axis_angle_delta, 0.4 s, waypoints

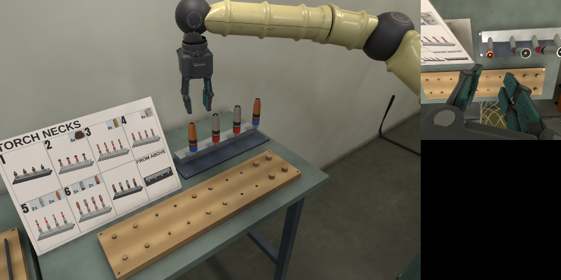R 772 133 250, 1 0 -100, -23 -97 0, 41. Camera 108 443 643, 72 -38 -58, -48 -88 -2

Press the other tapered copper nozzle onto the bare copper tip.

position: -2.2 -0.3 0.3; rotation: -0.33 0.93 -0.14 0.3
